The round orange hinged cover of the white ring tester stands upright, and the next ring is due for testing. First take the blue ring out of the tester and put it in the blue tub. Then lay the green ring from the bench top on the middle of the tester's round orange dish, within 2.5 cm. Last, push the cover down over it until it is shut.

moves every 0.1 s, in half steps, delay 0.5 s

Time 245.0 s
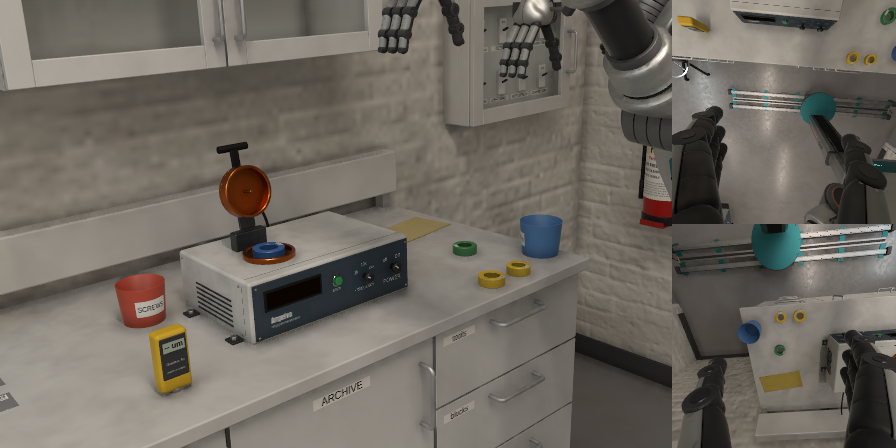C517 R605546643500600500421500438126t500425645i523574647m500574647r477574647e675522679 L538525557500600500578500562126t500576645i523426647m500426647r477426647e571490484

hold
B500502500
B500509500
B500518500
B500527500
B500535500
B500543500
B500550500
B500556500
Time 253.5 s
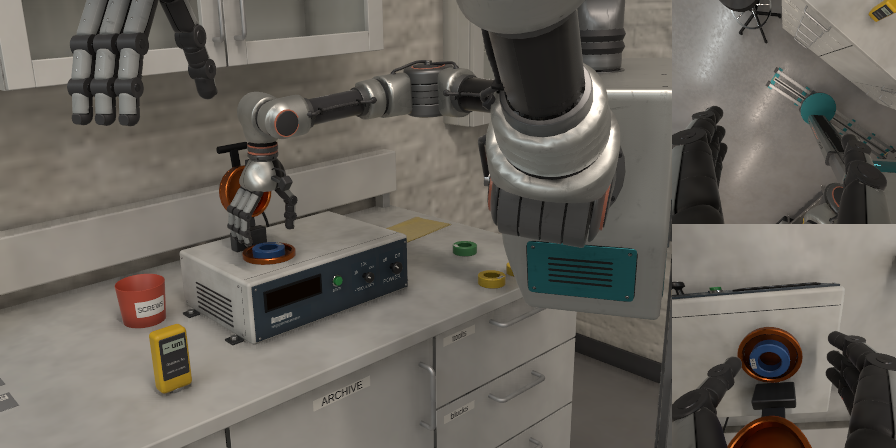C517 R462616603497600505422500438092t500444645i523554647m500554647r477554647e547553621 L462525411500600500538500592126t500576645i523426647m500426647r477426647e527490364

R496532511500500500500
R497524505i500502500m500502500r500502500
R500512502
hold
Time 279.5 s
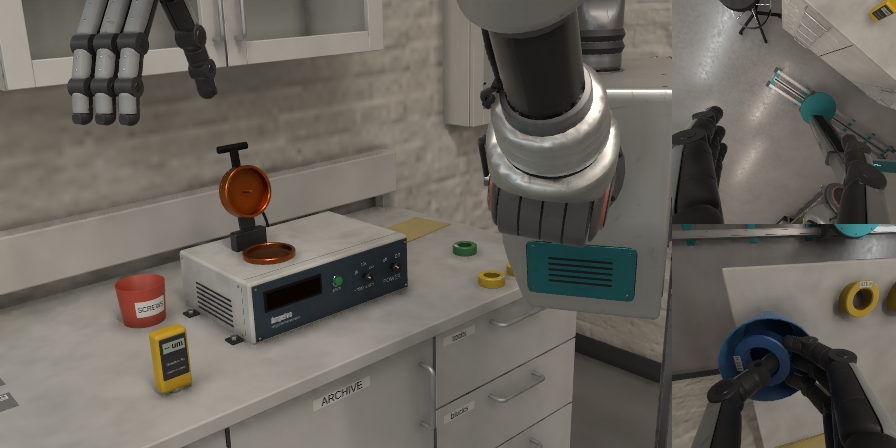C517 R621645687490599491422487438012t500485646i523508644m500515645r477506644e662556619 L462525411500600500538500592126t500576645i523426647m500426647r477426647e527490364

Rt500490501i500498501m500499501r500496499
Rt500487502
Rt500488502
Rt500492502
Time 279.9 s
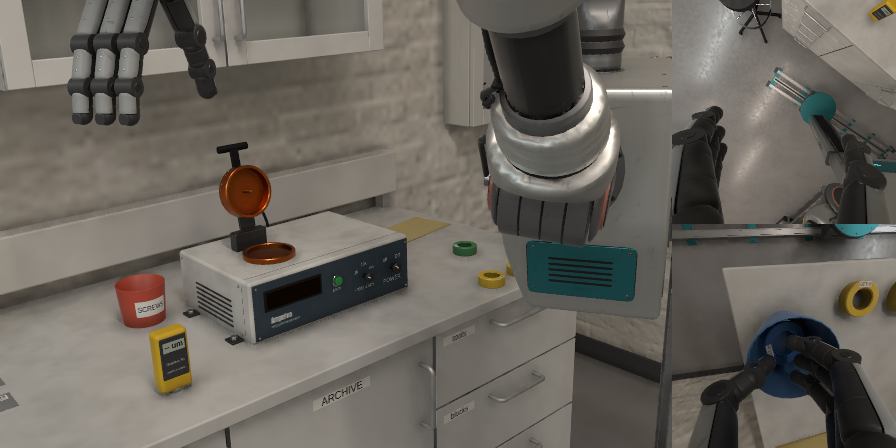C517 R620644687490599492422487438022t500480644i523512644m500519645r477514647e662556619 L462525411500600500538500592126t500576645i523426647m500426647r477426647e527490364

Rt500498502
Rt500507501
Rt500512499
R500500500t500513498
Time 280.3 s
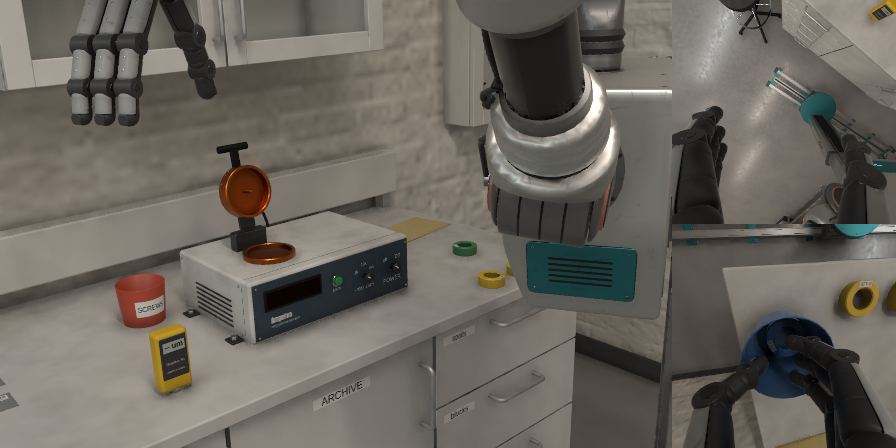C517 R620644687490599492422487438031t500469646i523510645m500518645r477510646e662556619 L462525411500600500538500592126t500576645i523426647m500426647r477426647e527490364

R496488497t500505498i500500501m500500501e505506497
R495476497498502500500t500500499
R493460495500502498500
R491452496503500495500t500498500
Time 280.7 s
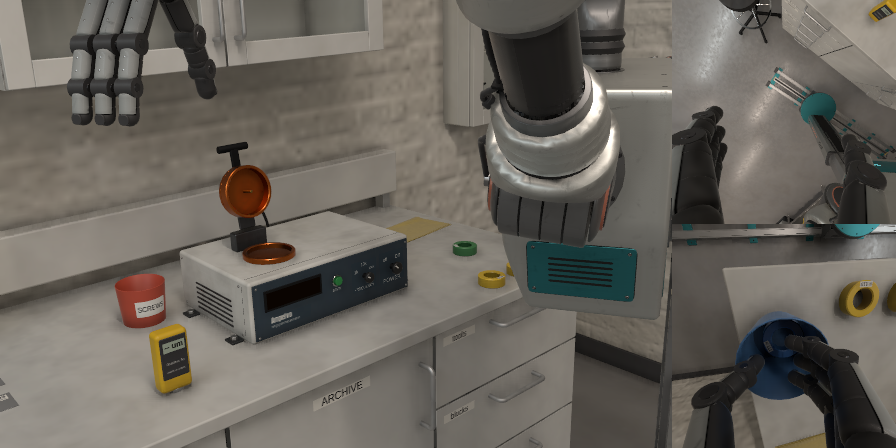C517 R621645687490599492422487438028t500472647i523510645m500518645r477510646e662556619 L462525411500600500538500592126t500576645i523426647m500426647r477426647e527490364

R492468498
R496490499
R498500500500500500500
hold
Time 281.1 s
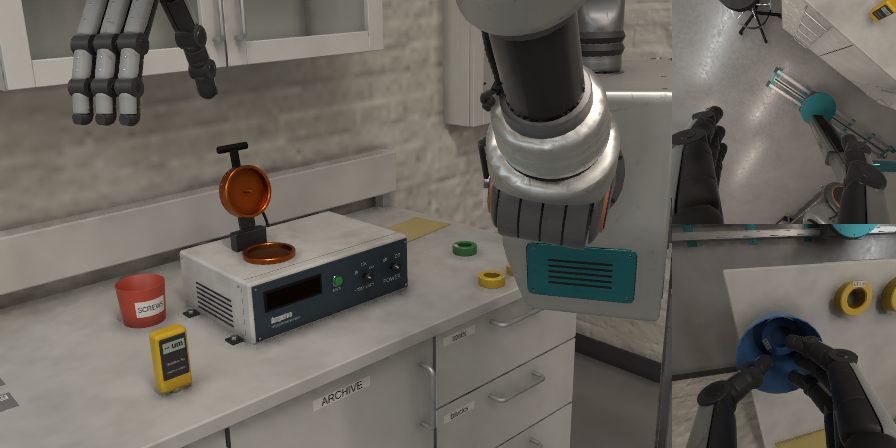C517 R619638686491599492422488439024t500477645i523510646m500518646r477510646e664556618 L462525411500600500538500592126t500576645i523426647m500426647r477426647e527490364

hold
R491498502502500498500t500502499i500510500m500502500r500510500
R479496504t500497499i500516500m500508500r500516500
R466494505503500496500t500491500i500517500m500513500r500520500
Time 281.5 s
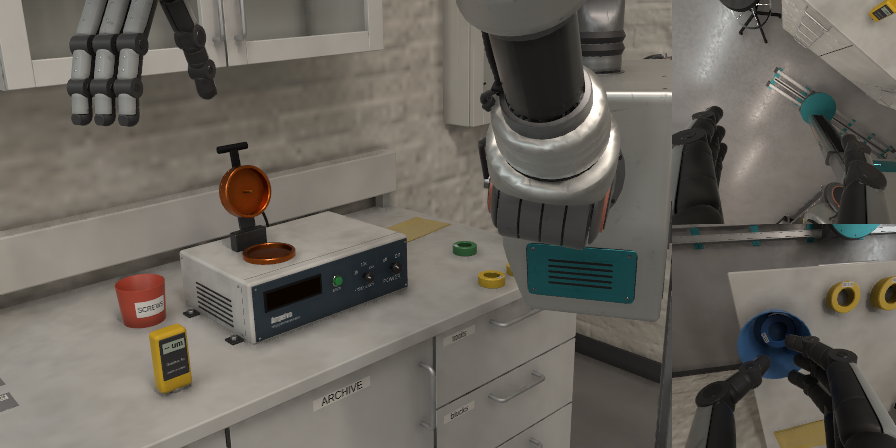C517 R619635686492599493422490439025t500476645i523510646m500518646r477510646e664555617 L462525411500600500538500592126t500576645i523426647m500426647r477426647e527490364

R460494508503500495500t500485500i500519500m500517500r500519500
R453492509505500493500t500482500i500520500m500518500r500519500
R449492510505500493500t500481500i500520500m500518500r500519500
R447494508505500495500t500483500i500517500m500516500r500516500
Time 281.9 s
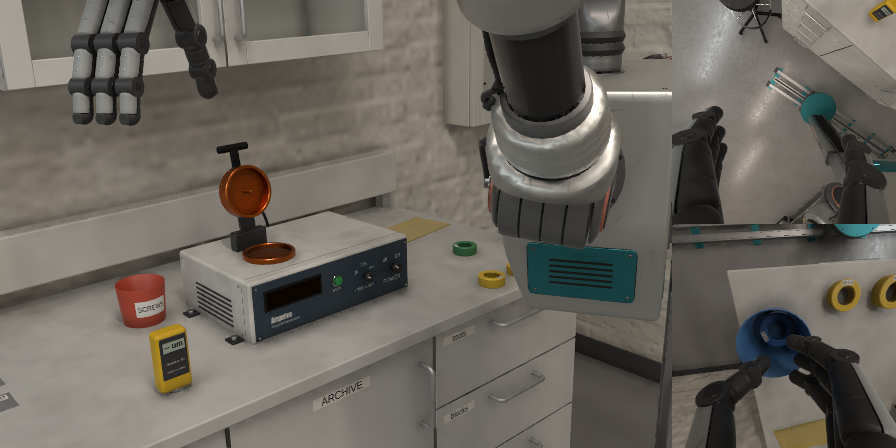C517 R616635686493600494422491439029t500475645i523520646m500523646r477521646e663555618 L462525411500600500538500592126t500576645i523426647m500426647r477426647e527490364

R447498508505500495500t500488500
R447504510505500497500r500505500
R449508512
R451514511
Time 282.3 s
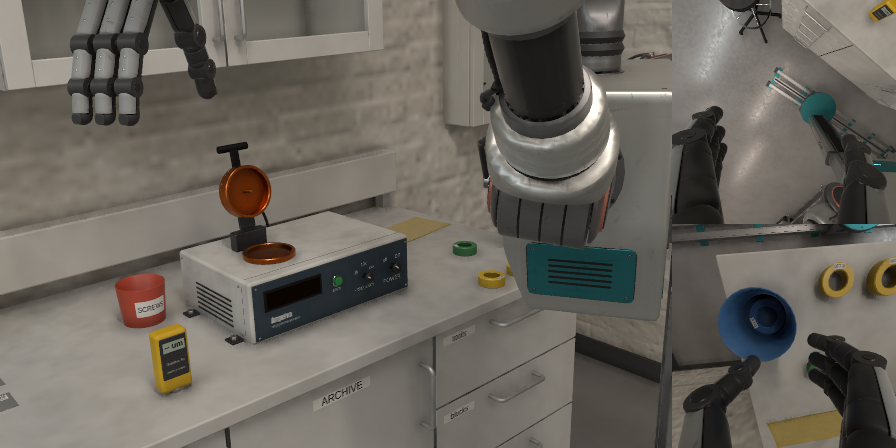C517 R607633688498600497421497438064t500459645i523541647m500541647r477541647e658554622 L462525411500600500538500592126t500576645i523426647m500426647r477426647e527490364

R451518509
R451520509502500502500
R451520509
R458526508
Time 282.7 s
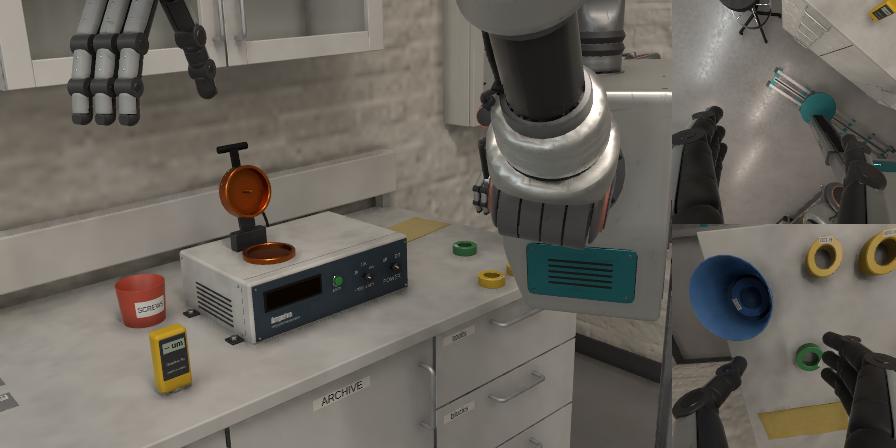C517 R594634691500600500421500438086t500448645i523551646m500551647r477551647e650554627 L462525411500600500538500592126t500576645i523426647m500426647r477426647e527490364

R464534505502500500500
R477538504
R487536504
R491532502
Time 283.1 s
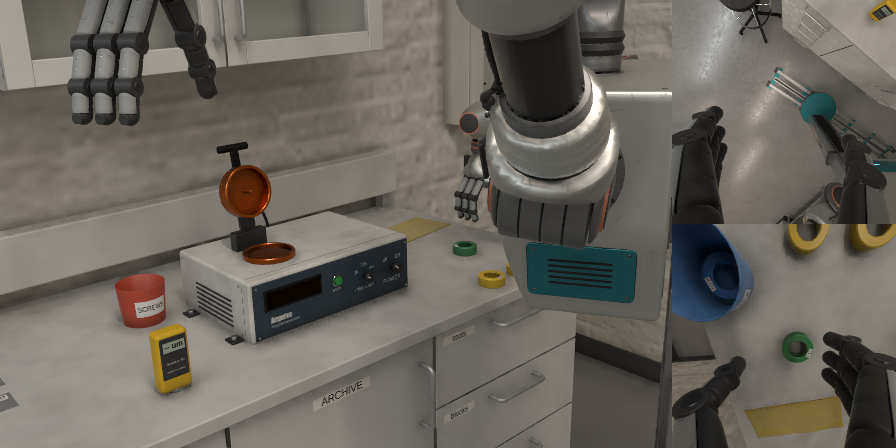C517 R583639693499600500421500438086t500447645i523551646m500551647r477551647e642555632 L462525411500600500538500592126t500576645i523426647m500426647r477426647e527490364

R496526501
R496514501502500502500
hold
hold
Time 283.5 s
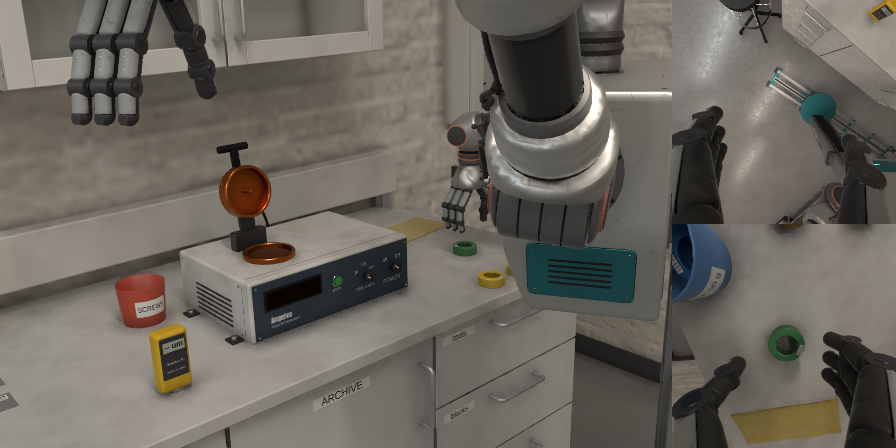C517 R579646693499600501421500439086t500447645i523551646m500551647r477551647e635557634 L462525411500600500538500592126t500576645i523426647m500426647r477426647e527490364

hold
R500506502t500505500i500495500m500495500r500495500
R499516504
R497526505498498500500t500503500i500499500m500499500r500499500
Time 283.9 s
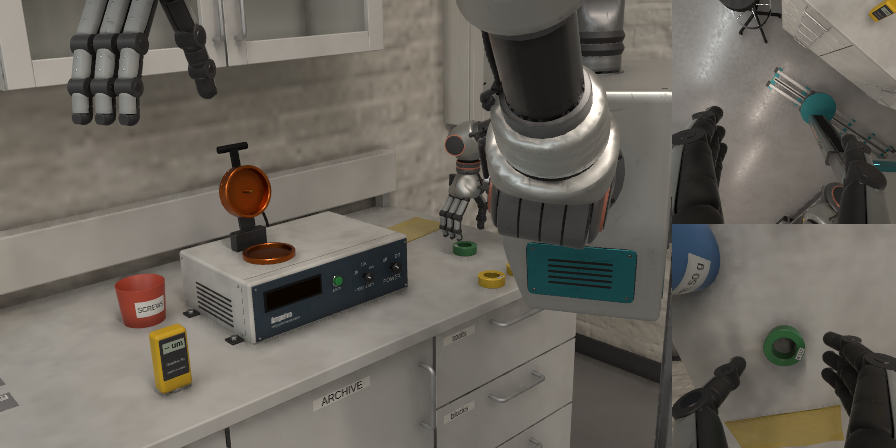C517 R578649694499600502421500439086t500447645i523551646m500551647r477551647e634558635 L462525411500600500538500592126t500576645i523426647m500426647r477426647e527490364

R497532505t500508500i500498500m500498500r500498500
R497536505498500502500t500499500i500499500m500499500r500499500
R499534504t500503500i500496500m500496500r500496500
R498526502t500499500i500499500m500499500r500499500e482502507
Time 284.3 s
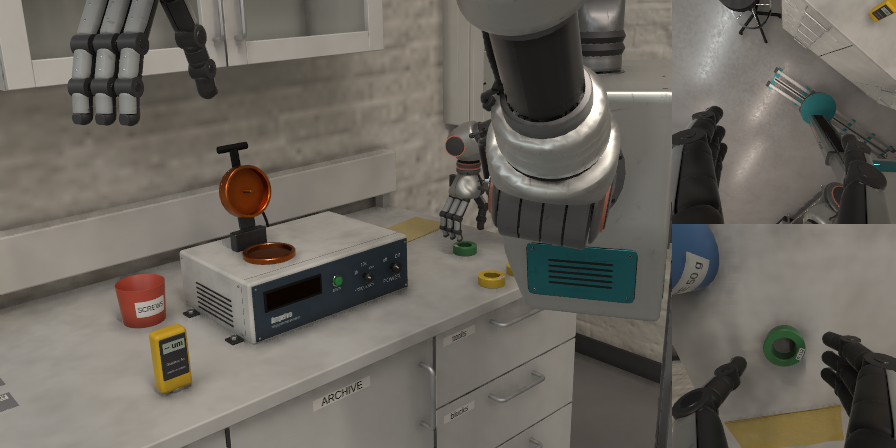C517 R578651694499600502421500439080t500450645i523548646m500548647r477548647e633558635 L462525411500600500538500592126t500576645i523426647m500426647r477426647e527490364

R498518502e487498504
R498510500i500501500r500501500
hold
R502500500
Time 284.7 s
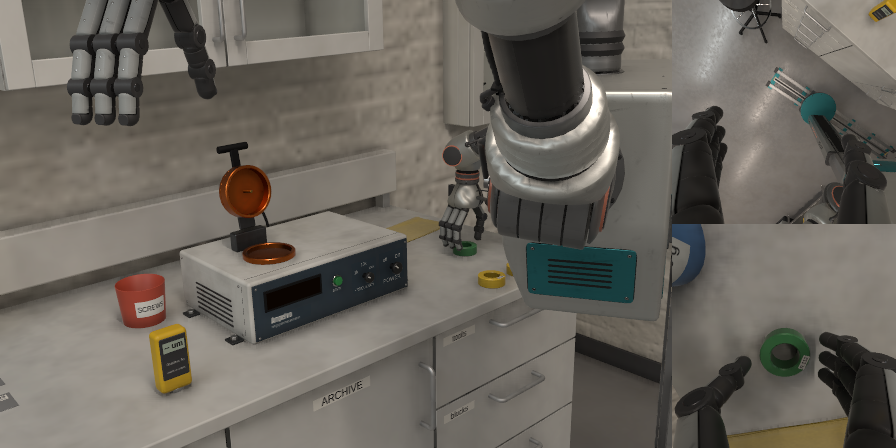C517 R577658695498600500421498438076t500453645i523546646m500546647r477546647e628560637 L462525411500600500538500592126t500576645i523426647m500426647r477426647e527490364

hold
Rt500502500i500497500m500497500r500497500
Rt500504500i500495500m500495500r500495500
Ri500495500r500495500
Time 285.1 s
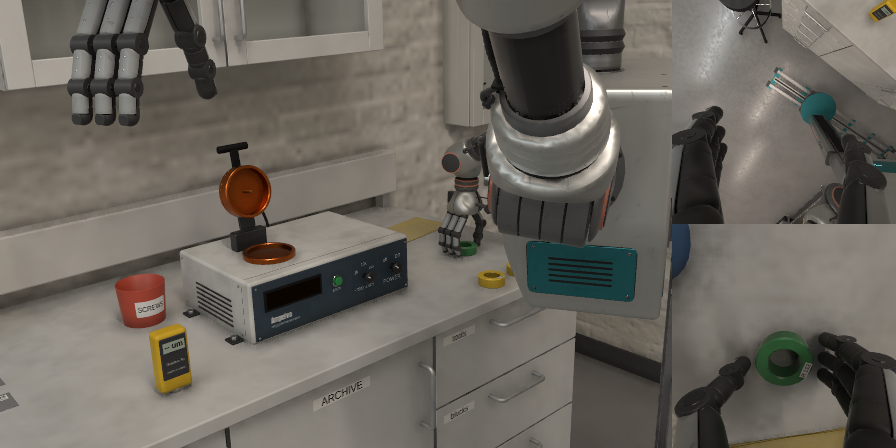C517 R577661695498600500421498438075t500453645i523546646m500546647r477546647e626560637 L462525411500600500538500592126t500576645i523426647m500426647r477426647e527490364

Rt500504500i500495500m500495500r500495500
Rt500504500i500495500m500495500r500495500
Rt500504500i500495500m500495500r500495500
Rt500505500i500495500m500495500r500495500
Rt500505500i500495500m500499500r500495500
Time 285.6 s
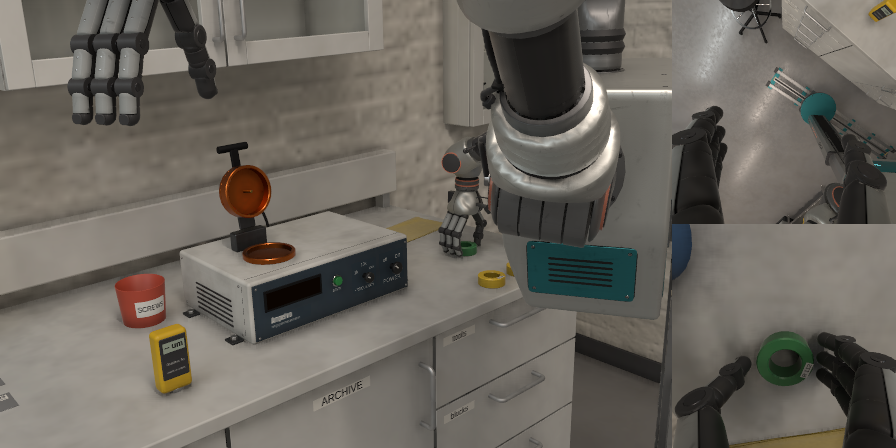C517 R577661695498600500421498438070t500455645i523543646m500543647r477543647e626560637 L462525411500600500538500592126t500576645i523426647m500426647r477426647e527490364

Rt500505500i500495500m500501500r500495500
Rt500500499i500495500r500495500
Ri500495500r500495500
Rt500499500i500495500r500495500
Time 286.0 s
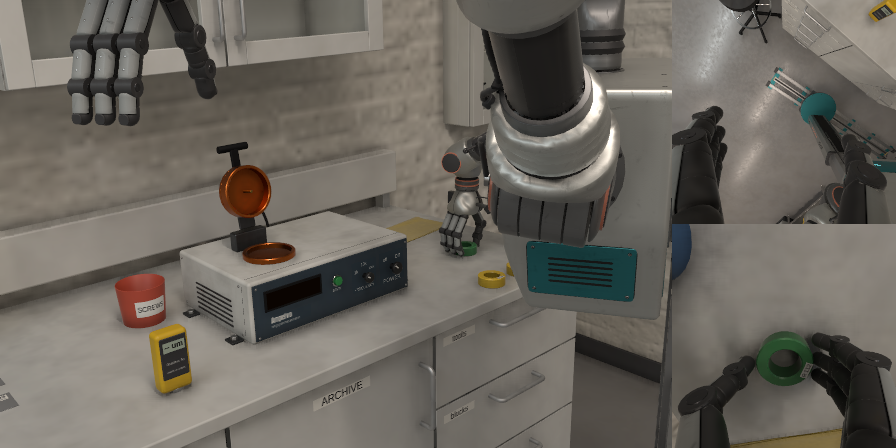C517 R577661695498600500421498438062t500459645i523537646m500538647r477537647e626560637 L462525411500600500538500592126t500576645i523426647m500426647r477426647e527490364

Ri500500501r500495500
Ri500501500r500495500
Rt500501500i500499500r500499500
Rt500507499i500495499m500496500r500497499
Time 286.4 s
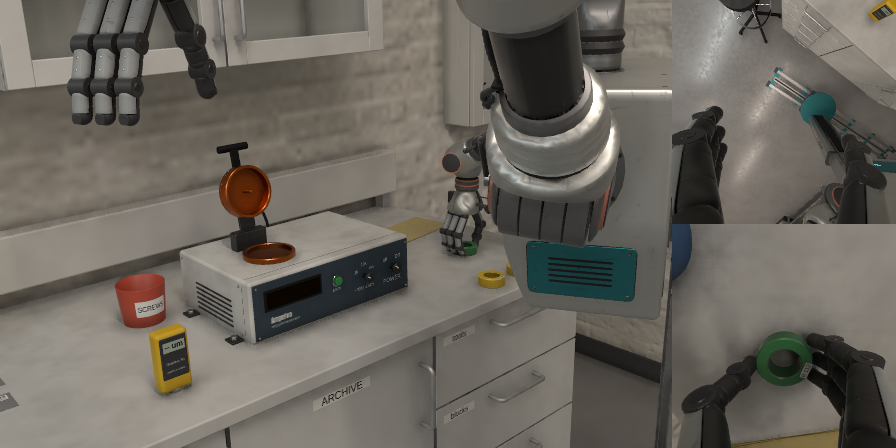C517 R577661695498600500421498438060t500461645i523531647m500538647r477531647e626560637 L462525411500600500538500592126t500576645i523426647m500426647r477426647e527490364

Rt500514498i500492498m500493499r500494498
Rt500518497i500491498m500491499r500492498
Rm500493499r500492498
Rt500517497i500490498m500491499r500490498
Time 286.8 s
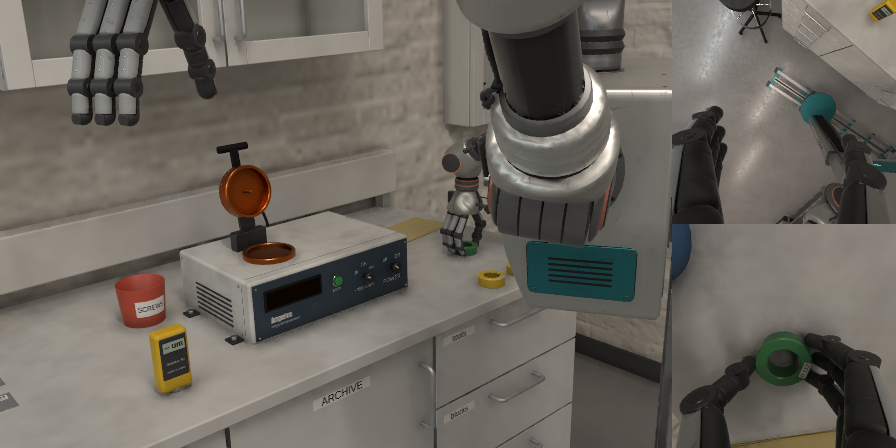C517 R577661695498600500421498438061t500460645i523531647m500538647r477528647e626560637 L462525411500600500538500592126t500576645i523426647m500426647r477426647e527490364

hold
hold
R500494498500498500500m500492499
R500486498
R500478500
